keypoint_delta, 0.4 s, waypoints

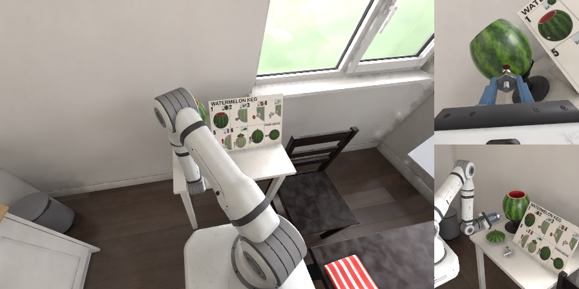R -125 672 566, -17 0 99, 84 52 15, 33. Base. Head -10 50. Camera 837, 0 76 64, 100 0 0

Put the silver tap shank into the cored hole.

R493499526528518505476478495 B500500500
